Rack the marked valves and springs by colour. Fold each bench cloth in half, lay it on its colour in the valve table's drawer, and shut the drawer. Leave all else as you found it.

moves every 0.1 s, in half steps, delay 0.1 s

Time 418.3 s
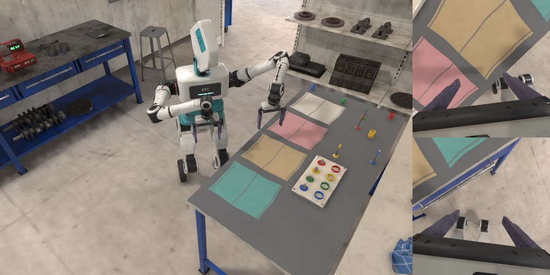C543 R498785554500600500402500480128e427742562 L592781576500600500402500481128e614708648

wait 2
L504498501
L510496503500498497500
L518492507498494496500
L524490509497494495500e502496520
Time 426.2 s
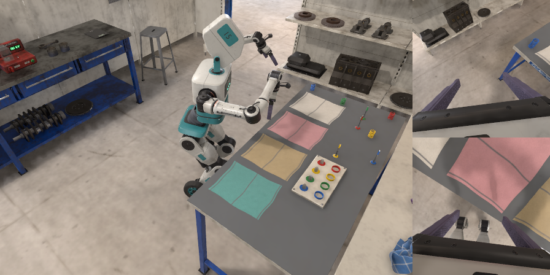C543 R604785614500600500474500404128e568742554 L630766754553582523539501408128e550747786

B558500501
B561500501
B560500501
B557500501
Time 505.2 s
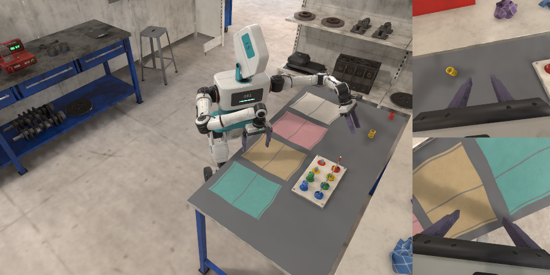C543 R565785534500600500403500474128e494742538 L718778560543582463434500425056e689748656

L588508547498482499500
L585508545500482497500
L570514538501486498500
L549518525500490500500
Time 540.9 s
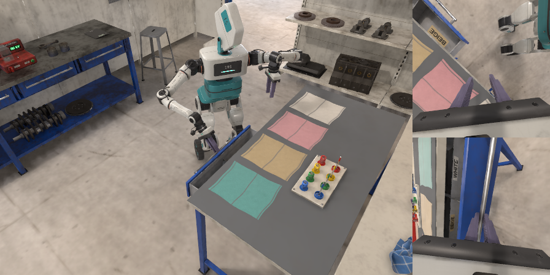C543 R512824566551574456444568547013e423769648 L602768642500600500476500597048e649726694

R454504537508500509500e471482520
R455504538509500510500
R457504537509500510500
R457504537509500510500
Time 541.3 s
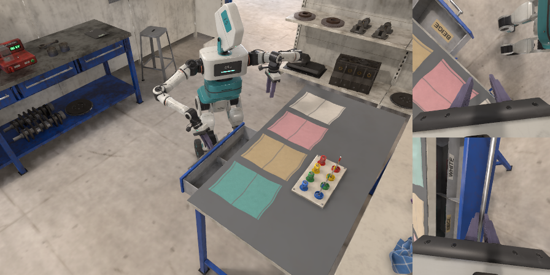C543 R503824574547579460439561551013e417765653 L602768642500600500476500597048e649726694

R455502538509500510500
R458502538509500510500
R461504535509500510500
R466504529508500509500
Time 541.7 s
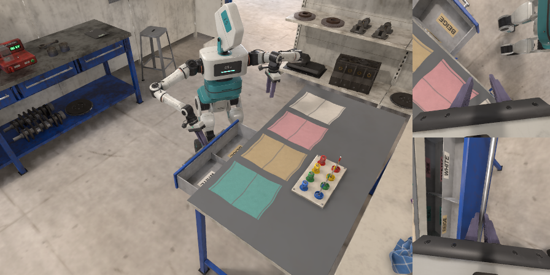C543 R493824582541584465436554554013e411762658 L602768642500600500476500597048e649726694

R471504525508500506500
R476504519508500506500
R483504514
R491504508
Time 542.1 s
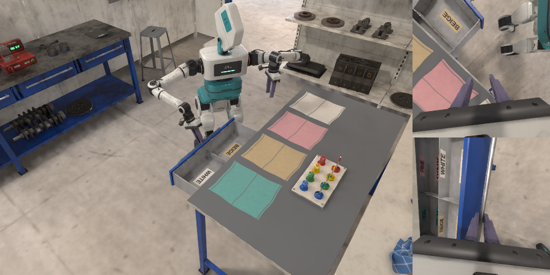C543 R488824586538587468433549556013e409761661 L602768642500600500476500597048e649726694

R496504505503500503500
R499504502
hold
R499504502
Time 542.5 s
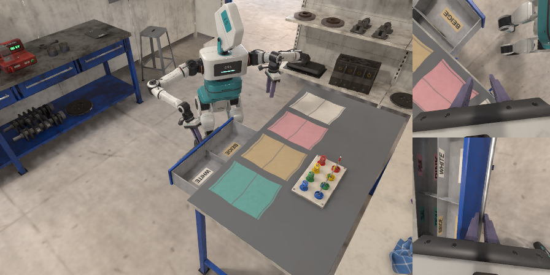C543 R487824587537587469433549556013e409760661 L602768642501600500476500597048e649726694

R493504505503500503500
R488504511505500504500
R482506516505500507500
R479506519505500507500
R474506522508500506500
